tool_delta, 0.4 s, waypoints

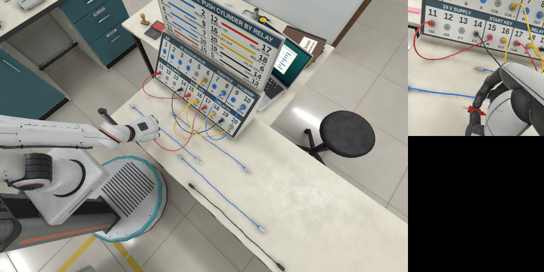R -330 831 354, -31 94 16, 82 18 54, 0, tips 25 52 155, 27 79 157, 9 64 89, -14 61 80, -31 60 72. Base. Camera 892, -4 93 36, 100 5 0

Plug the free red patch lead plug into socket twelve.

R515503486503495509500t502515493i502486492m500500500r500501500l501499501 B500500500
